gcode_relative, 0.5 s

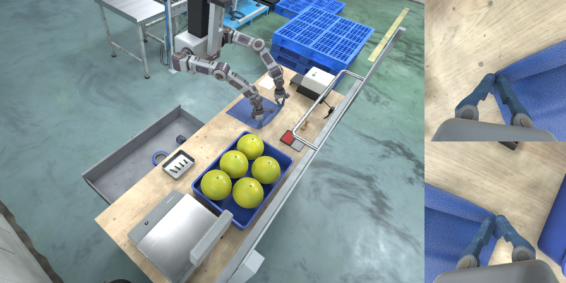R 589 -65 943, 43 -1 -90, 56 -79 27, 3. L 597 199 942, 42 -2 -91, -61 -74 -27, 3. Base. Camera 927 -1122 2069, -34 52 -79, 78 62 7

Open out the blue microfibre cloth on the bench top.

T1 G91 G1 X-3.1 Y-0.3 Z28.2 A0.0 B0.0 C0.0 S28.5
T2 G91 G1 X-3.2 Y0.5 Z28.8 A0.0 B0.0 C0.0 S27.6
